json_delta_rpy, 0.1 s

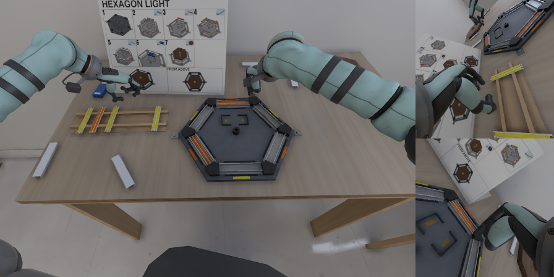R 626 -4 88, 0 0 -100, 91 42 0, 0, tips 18 37 67, 15 40 105, 5 37 62. L 535 363 86, -1 -1 -100, -61 79 0, 16, tips 14 -19 90, 14 -59 92, 5 -37 62. Base. Head 12 46. Camera 145 19 493, 57 14 -81, 21 -98 -3

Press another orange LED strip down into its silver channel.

{"right": {"position": {"x": 2.6, "y": 8.3, "z": -3.5}, "rotation": {"roll": 0.0, "pitch": 0.0, "yaw": -0.3}}, "left": {"position": {"x": -5.5, "y": 16.5, "z": -2.5}, "rotation": {"roll": 0.1, "pitch": 0.0, "yaw": -3.1}}}
